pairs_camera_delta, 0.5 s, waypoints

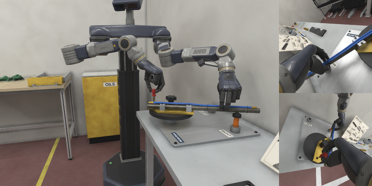R 66 -16 838, 2 97 25, 96 5 -26, 13, tips 15 33 124, 24 58 125, 6 62 125, -10 43 56, -22 42 51. L 338 56 745, 1 97 25, 21 -24 95, 14, tips 15 -29 124, 24 -59 125, 6 -58 125, -10 -41 61, -21 -40 55. Base. Camera 345, -1 -97 -24

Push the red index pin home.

R: position x=+1 y=+1 z=-1 grip=-12 thumb thumb_x=+1 thumb_y=+19 thumb_z=-6 index index_x=-2 index_y=-11 index_z=-4 middle middle_x=+0 middle_y=-10 middle_z=-4 ring ring_x=+0 ring_y=+0 ring_z=+0 little little_x=+1 little_y=-1 little_z=+1 | L: position x=-2 y=+3 z=-3 rotation rx=+0.0 ry=+0.2 rz=+0.1 grip=-14 thumb thumb_x=+2 thumb_y=-9 thumb_z=-2 index index_x=+0 index_y=+1 index_z=+0 middle middle_x=-1 middle_y=+3 middle_z=-1 ring ring_x=+0 ring_y=+0 ring_z=+0 little little_x=+0 little_y=+0 little_z=+0 | base forward=+0 left=+0 turn_left=+0.0
